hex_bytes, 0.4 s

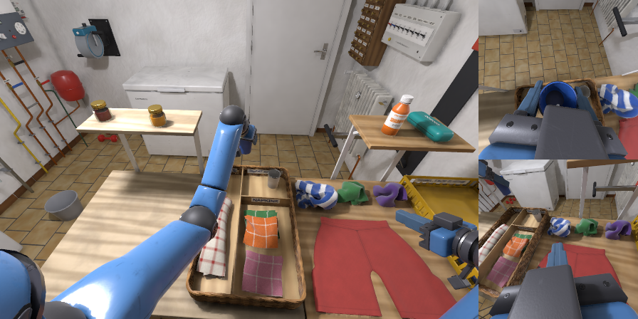R 430 475 313, -26 50 83, 95 0 30, 0. L 30 492 685, 22 78 59, 94 0 -35, 60. Base. Head 13 41. Camera 761, 0 66 75, 100 0 0

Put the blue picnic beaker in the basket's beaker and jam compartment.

800800800800800800F7B68992CAC38347F27C0635800800800800800
